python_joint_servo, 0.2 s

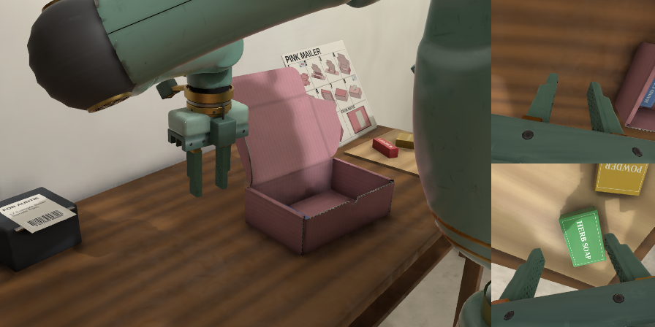R joints 44 50 -53 90 92 -101 6, 458 -342 81, 0 1 -100, 82 -57 -1, 72. L joints 31 70 -49 126 92 -101 92, 335 325 135, 4 2 -100, 17 -99 -1, 36. Torso joints 390. Base. Camera -317 619 463, 81 -44 -38, -48 -88 0
right.servo_j([0.764, 0.877, -0.922, 1.564, 1.608, -1.771, 0.111])
right.gripper.move(0.072)
left.servo_j([0.548, 1.215, -0.862, 2.206, 1.599, -1.762, 1.601])
left.gripper.move(0.036)
torso.move(0.390)
base.move(0.000, 0.000, 0.000)

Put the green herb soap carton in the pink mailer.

right.servo_j([0.734, 0.862, -0.914, 1.501, 1.552, -1.705, 0.004])
